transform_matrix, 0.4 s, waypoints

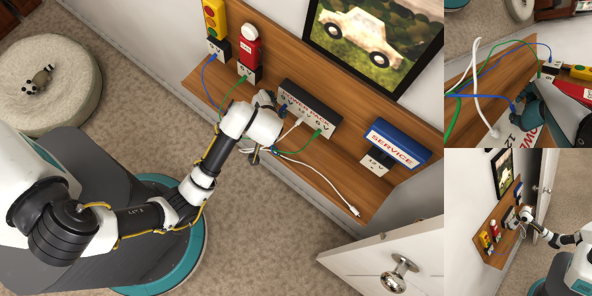R 585 -243 113, 71 -23 -67, -2 94 -34, 14, tips 16 27 124, 16 68 126, 7 44 65, -10 42 59, -22 40 53. Base. Camera 201 -484 1105, 18 27 -95, 69 -72 -7
matrix: -0.708 -0.022 0.706 0.585 -0.257 0.939 -0.229 -0.243 -0.658 -0.344 -0.670 0.113; gripper: 0.014; thumb: 0.016 0.027 0.124; index: 0.016 0.068 0.126; middle: 0.007 0.044 0.065; ring: -0.010 0.042 0.059; little: -0.022 0.040 0.053
base: 0.000 0.000 0.000

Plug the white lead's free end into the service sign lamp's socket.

matrix: -0.716 0.202 0.669 0.535 -0.071 0.932 -0.357 -0.277 -0.695 -0.302 -0.652 0.153; gripper: 0.016; thumb: 0.015 0.025 0.124; index: 0.015 0.069 0.126; middle: 0.006 0.043 0.072; ring: -0.010 0.041 0.062; little: -0.021 0.040 0.058
